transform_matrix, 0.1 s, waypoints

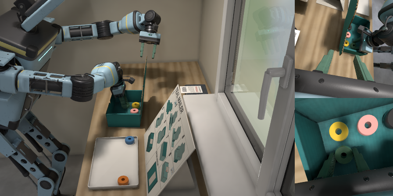R 511 67 22, 26 1 -97, 2 -100 0, 42. L 625 197 245, -11 -62 -78, -99 -2 15, 50. Base. Camera 753 -1312 876, -8 86 -51, 100 8 -2
right matrix: 0.966 0.020 0.258 0.511 0.019 -1.000 0.007 0.067 0.258 -0.002 -0.966 0.022; gripper: 0.042
left matrix: 0.110 -0.988 -0.109 0.625 -0.785 -0.019 -0.619 0.197 0.609 0.154 -0.778 0.245; gripper: 0.050
base: 0.000 0.000 0.000

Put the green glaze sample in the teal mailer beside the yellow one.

right matrix: 0.967 0.010 0.256 0.511 0.009 -1.000 0.007 0.066 0.256 -0.004 -0.967 0.022; gripper: 0.055
left matrix: 0.117 -0.987 -0.114 0.625 -0.785 -0.021 -0.619 0.196 0.608 0.162 -0.777 0.245
base: 0.000 0.000 -0.001
